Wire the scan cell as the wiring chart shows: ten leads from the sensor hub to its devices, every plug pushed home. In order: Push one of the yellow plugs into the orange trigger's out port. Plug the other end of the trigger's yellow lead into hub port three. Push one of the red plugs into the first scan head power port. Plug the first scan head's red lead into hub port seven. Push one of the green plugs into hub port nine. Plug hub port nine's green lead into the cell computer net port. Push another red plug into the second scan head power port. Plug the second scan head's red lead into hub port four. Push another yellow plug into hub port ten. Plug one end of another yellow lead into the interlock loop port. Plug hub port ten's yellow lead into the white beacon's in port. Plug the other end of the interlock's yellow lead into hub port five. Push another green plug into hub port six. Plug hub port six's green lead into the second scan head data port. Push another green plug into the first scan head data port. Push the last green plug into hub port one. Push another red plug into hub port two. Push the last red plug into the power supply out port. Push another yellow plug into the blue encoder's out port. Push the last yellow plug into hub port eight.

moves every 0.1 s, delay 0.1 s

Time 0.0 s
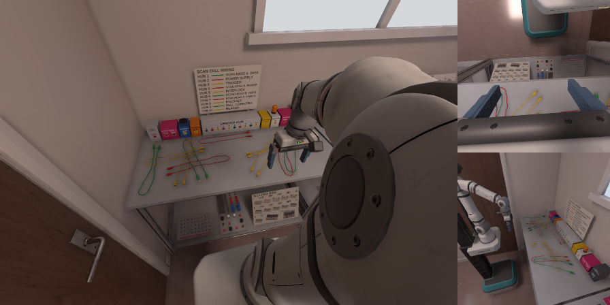C545 R549608342500600500402500478110e526520256

hold
B500500498
B500500491
B500500481
B500500468
R501500500 B500500455
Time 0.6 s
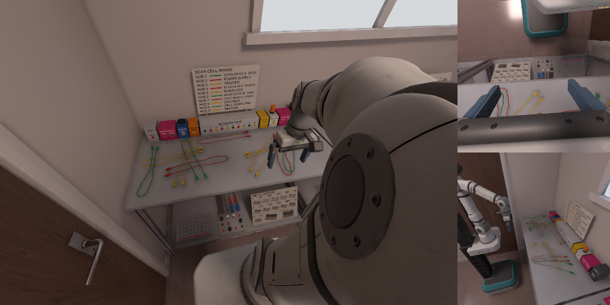C545 R549608342500600500402500478110e526520256

B500500443
B500500432
B500500420
R501500500 B499500411
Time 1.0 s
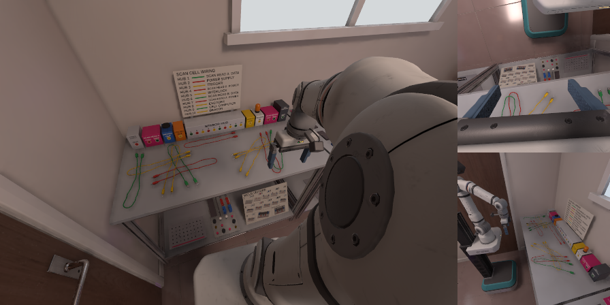C545 R550608342500600500402500478110e526520256

B499500403
B500500394
B501500387
R501501501500501500500 B500501383
